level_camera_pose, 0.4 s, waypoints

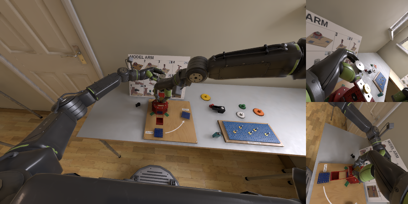R 41 380 329, -3 100 -2, -83 -1 56, 9, tips 16 36 123, 23 55 124, 6 65 125, -10 43 56, -22 42 51. L 54 376 495, 88 24 -40, -42 0 -91, 32, tips 15 -24 124, 23 -71 125, 6 -71 125, -10 -43 56, -22 -42 51. Base. Head 5 50. Camera 1395, 0 77 64, 100 0 0
R510595332497600498417499556009t500500500i500500500m500500500r500500500l500500500 L513594374588524460458500409032t500500500i500500500m500500500r500500500l500500500 B500500500 E500500

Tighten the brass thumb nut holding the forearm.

R511595334497600498415498552011t500497500i500502500m500502500r499500500l501499501 L514594374588524459458500409017t503482495i499511498m500510496l501501501 E499500
